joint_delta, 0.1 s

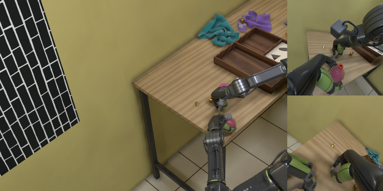R joints 75 17 -90 82 -140 73 -108, 583 -28 15, 1 -5 -100, 100 1 1, 4, tips 15 35 124, 16 61 126, 7 45 64, -10 42 58, -22 41 52. L joints 33 40 -49 105 64 -37 49, 478 34 35, -13 -78 -62, -99 17 0, 49, tips 15 -14 124, 24 -77 125, 6 -80 125, -10 -43 56, -22 -42 51. Torso joints 388. Base. Camera -341 1044 1484, 59 -42 -69, -66 -74 -12

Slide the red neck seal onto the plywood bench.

R501501500502501502500506t500494500i499506500m500500501r500500501l500500501 L500500500500500500500485t502472494i499513498m500514497r500500500l501501501 B500500500
